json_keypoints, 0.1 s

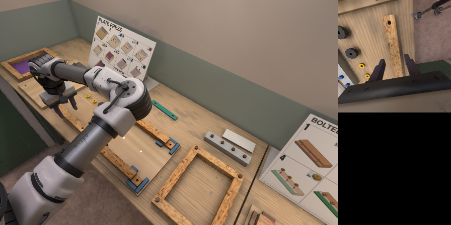R 516 365 68, 0 0 -100, -100 -8 0, 52. Base. Camera 390 -248 644, 55 39 -74, 65 -76 8
{"arm": {"points": [515.7, 365.0, 188.3, 551.8, 368.2, 68.3, 479.7, 362.4, 68.3]}, "base": [0.0, 0.0, 0.000]}

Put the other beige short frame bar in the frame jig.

{"arm": {"points": [512.2, 369.4, 161.3, 548.6, 372.1, 41.4, 476.3, 369.7, 41.2]}, "base": [-0.2, 0.0, 0.000]}
